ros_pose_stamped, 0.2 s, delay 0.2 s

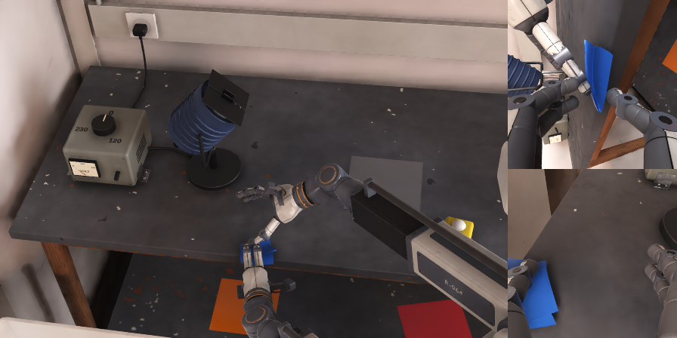R 746 -18 24, 51 68 -53, 84 -52 14, 121, tips 0 -70 145, 12 68 147, -12 68 147. L 643 35 17, 82 -46 -35, -30 17 -94, 30, tips 0 24 146, 12 -23 147, -12 -23 147. Camera -282 581 1453, 59 -36 -73, -57 -82 -6
right_pose: {position: {x: 0.7458, y: -0.0181, z: 0.0238}, orientation: {x: -0.747, y: -0.455, z: -0.450, w: 0.181}}
right_gripper: {position: 0.1206}
right_thumb: {thumb_x: 0.0000, thumb_y: -0.0697, thumb_z: 0.1454}
right_index: {index_x: 0.0115, index_y: 0.0680, index_z: 0.1468}
right_middle: {middle_x: -0.0115, middle_y: 0.0680, middle_z: 0.1468}
left_pose: {position: {x: 0.6431, y: 0.0355, z: 0.0175}, orientation: {x: -0.415, y: 0.708, z: -0.493, w: 0.289}}
left_gripper: {position: 0.0300}
left_thumb: {thumb_x: 0.0000, thumb_y: 0.0244, thumb_z: 0.1460}
left_index: {index_x: 0.0115, index_y: -0.0226, index_z: 0.1470}
left_middle: {middle_x: -0.0115, middle_y: -0.0227, middle_z: 0.1469}

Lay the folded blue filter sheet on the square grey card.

right_pose: {position: {x: 0.7462, y: -0.0191, z: 0.0323}, orientation: {x: -0.747, y: -0.455, z: -0.450, w: 0.181}}
right_gripper: {position: 0.1203}
right_thumb: {thumb_x: 0.0000, thumb_y: -0.0696, thumb_z: 0.1454}
right_index: {index_x: 0.0115, index_y: 0.0681, index_z: 0.1469}
right_middle: {middle_x: -0.0115, middle_y: 0.0681, middle_z: 0.1469}
left_gripper: {position: 0.0297}
left_thumb: {thumb_x: 0.0000, thumb_y: 0.0245, thumb_z: 0.1460}
left_index: {index_x: 0.0115, index_y: -0.0228, index_z: 0.1470}
left_middle: {middle_x: -0.0115, middle_y: -0.0230, middle_z: 0.1469}
